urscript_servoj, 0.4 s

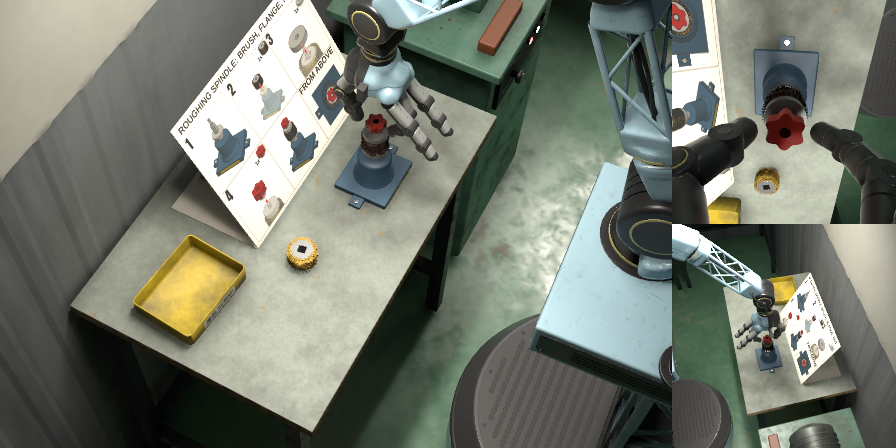R joints -7 17 -14 123 6 41 172, 573 -50 180, 0 0 -100, -100 6 0, 49, tips 0 -37 176, 30 125 157, 0 35 178, -30 124 157. Torso joints 471. Camera 135 1018 1656, 23 -48 -85, -90 -43 0
servoj([-0.1205, 0.2924, -0.2500, 2.1472, 0.1125, 0.7103, 2.9945])
rq_move(173)
set_thumb([0.000, -0.037, 0.176])
set_index([0.030, 0.125, 0.157])
set_middle([0.000, 0.035, 0.178])
set_ring([-0.030, 0.124, 0.157])
set_torso([0.471])

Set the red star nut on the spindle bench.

servoj([-0.1217, 0.2927, -0.2493, 2.1470, 0.1103, 0.7105, 2.9935])
rq_move(190)
set_thumb([0.000, -0.032, 0.176])
set_middle([0.000, 0.031, 0.178])
set_ring([-0.030, 0.125, 0.157])
